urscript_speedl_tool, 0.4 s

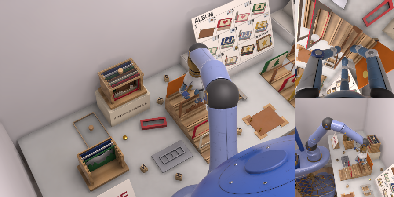R 182 1251 936, 2 100 -3, -52 4 86, 30, tips 0 -21 147, 20 12 146, -22 13 146. Base. Camera 1424, 0 80 60, 100 0 0

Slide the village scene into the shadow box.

speedl(in_tool([0.000, 0.000, 0.000, 0.00, 0.00, 0.00]), a=5)
rq_move(224)
set_thumb([0.000, 0.015, 0.000])
set_index([-0.011, -0.007, 0.000])
set_middle([0.008, -0.005, 0.000])
set_base([0.000, 0.000, 0.000])
